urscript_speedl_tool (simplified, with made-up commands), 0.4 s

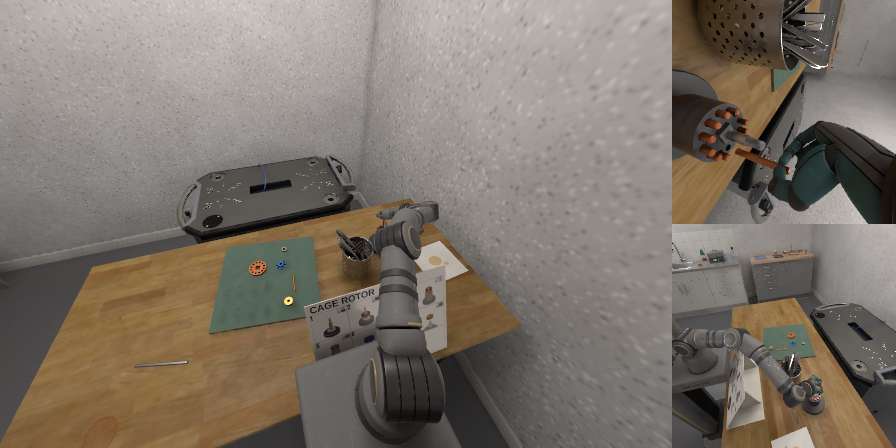R 205 647 703, -2 64 77, -100 1 -4, 0, tips 15 31 91, 16 47 92, 5 37 53. Base. Camera 817, 0 71 71, 100 0 0

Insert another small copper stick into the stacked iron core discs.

speedl(in_tool([0.012, 0.000, 0.010, 0.00, 0.00, 0.00]), a=5)
rq_move(255)
set_thumb([0.000, 0.000, 0.000])
set_index([0.000, 0.000, 0.000])
set_middle([0.000, 0.000, 0.000])
set_base([0.000, 0.000, 0.000])
